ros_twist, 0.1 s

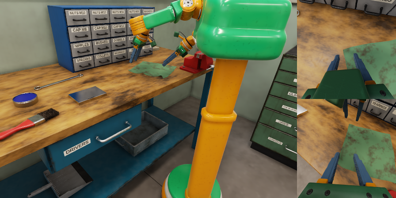R 219 240 964, 15 68 -72, 98 -21 0, 42. L 272 425 960, 17 33 -93, 89 -46 -1, 42. Camera -830 361 1293, 88 -3 -48, -1 -100 4

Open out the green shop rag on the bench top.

right_twist: {linear: {x: 0.000, y: 0.000, z: 0.000}, angular: {x: 0.00, y: 0.00, z: 0.00}}
right_gripper: {position: 0.042}
left_twist: {linear: {x: 0.000, y: 0.000, z: 0.000}, angular: {x: 0.00, y: 0.00, z: 0.00}}
left_gripper: {position: 0.042}
